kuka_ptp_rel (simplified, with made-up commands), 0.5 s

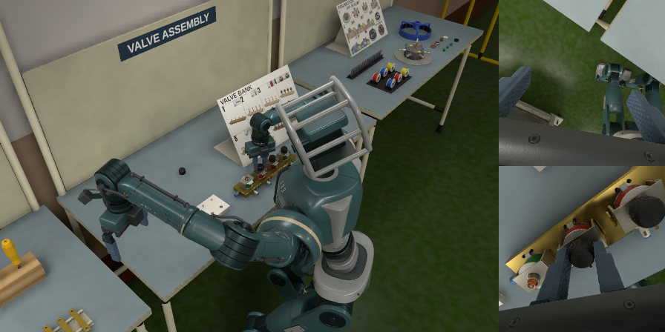R joints 80 72 -77 135 91 -95 105, 317 -264 894, -1 0 -100, -67 -74 1, 27. L joints -9 136 20 78 134 -103 5, 395 427 1188, 0 0 -100, 0 -100 0, 110. Torso joints 317. Base. Camera -145 960 2039, 29 -69 -66, -92 -38 0

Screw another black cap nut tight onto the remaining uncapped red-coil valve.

R: PTP_REL {A1 -1.92, A2 0.05, A3 2.05, A4 -0.02, A5 -0.16, A6 -0.27, A7 49.81}
R: GRIP(38.2)
